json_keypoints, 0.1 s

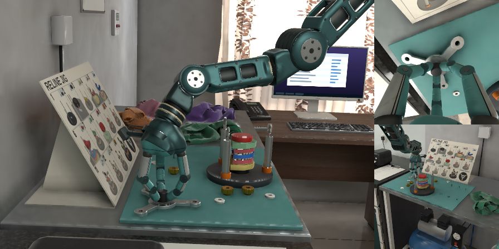R 593 208 34, 0 0 -100, -75 -66 0, 17, tips 0 -17 152, 14 8 151, -15 9 151. Base. Camera 530 1129 400, 2 -97 -23, -100 -3 3
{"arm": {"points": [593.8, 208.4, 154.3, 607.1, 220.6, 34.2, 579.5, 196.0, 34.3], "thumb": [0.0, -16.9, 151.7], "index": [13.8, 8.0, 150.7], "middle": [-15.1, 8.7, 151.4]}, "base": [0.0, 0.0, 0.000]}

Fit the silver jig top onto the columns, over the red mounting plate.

{"arm": {"points": [590.4, 202.9, 180.1, 598.3, 210.7, 60.1, 581.8, 195.9, 60.1], "thumb": [0.0, 0.6, 142.8], "index": [-4.9, -2.9, 138.8], "middle": [5.6, -4.1, 138.5]}, "base": [-0.1, 0.0, 0.000]}
